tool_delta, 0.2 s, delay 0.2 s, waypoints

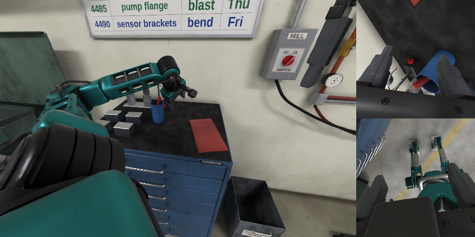R 208 43 136, 0 100 0, 57 0 -82, 94. L -7 242 564, 12 78 62, -68 52 -52, 66. Camera 402, 0 51 86, 100 0 0

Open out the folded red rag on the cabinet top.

R500500500500500500500 L539483506475507445500
